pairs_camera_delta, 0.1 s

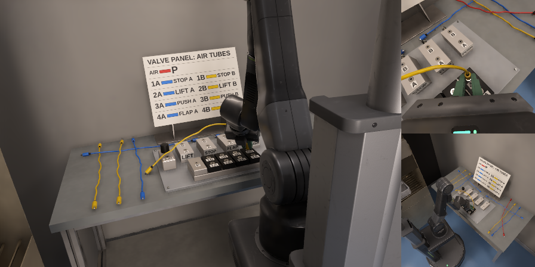R 167 41 1047, 28 50 82, 93 8 -37, 14. Base. Camera 523, -7 -92 -38

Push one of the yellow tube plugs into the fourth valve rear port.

position x=+0 y=+11 z=+4 rotation rx=-0.5 ry=-0.2 rz=+0.2 grip=-13 | base forward=+0 left=+0 turn_left=+0.0
